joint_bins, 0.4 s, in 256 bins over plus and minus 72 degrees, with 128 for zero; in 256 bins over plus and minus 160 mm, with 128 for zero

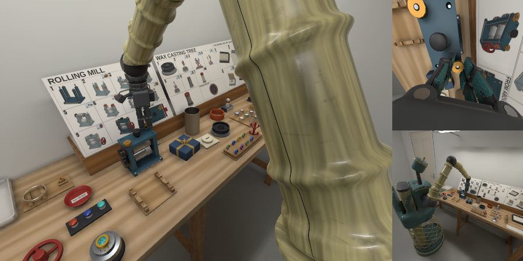R joints 147 -2 9 96 -3 -51 -75, 773 -123 168, 0 1 -100, 100 -9 0, 22. Torso joints 552. Base. Head -26 35. Camera 129 -39 567, 73 -35 -58, -44 -90 0

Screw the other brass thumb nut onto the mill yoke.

129 115 115 128 151 127 180 28 128 128 128 128 128 128
